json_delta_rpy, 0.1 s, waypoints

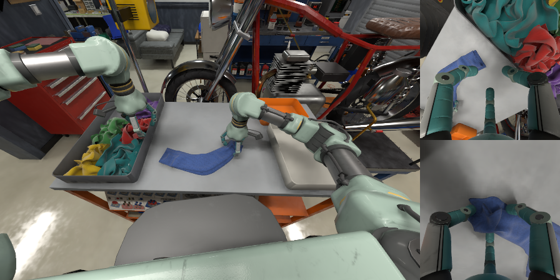R 488 -166 895, 0 1 -100, -45 89 1, 62, tips 0 -37 147, 35 20 146, -34 19 146. L 506 198 1047, 0 0 -100, 41 91 0, 50, tips 0 33 147, 28 -17 146, -28 -16 147. Base. Head -7 50. Camera 103 -8 1420, 64 -7 -77, -11 -99 0

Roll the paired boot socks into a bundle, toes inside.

{"right": {"position": {"x": -0.5, "y": 0.3, "z": -1.7}, "rotation": {"roll": -0.2, "pitch": 0.1, "yaw": -0.1}, "grip": 0.37, "thumb": {"thumb_x": 0.0, "thumb_y": 6.0, "thumb_z": -1.0}, "index": {"index_x": -4.0, "index_y": -2.0, "index_z": 0.0}, "middle": {"middle_x": 4.0, "middle_y": -2.0, "middle_z": 0.0}}, "left": {"position": {"x": 0.5, "y": -0.4, "z": -0.1}, "thumb": {"thumb_x": 0.0, "thumb_y": 0.6, "thumb_z": -0.4}, "index": {"index_x": -0.2, "index_y": 0.0, "index_z": 0.0}, "middle": {"middle_x": 0.1, "middle_y": 0.1, "middle_z": 0.1}}, "base": {"forward": -0.4, "left": 0.2, "turn_left": 0.0}}
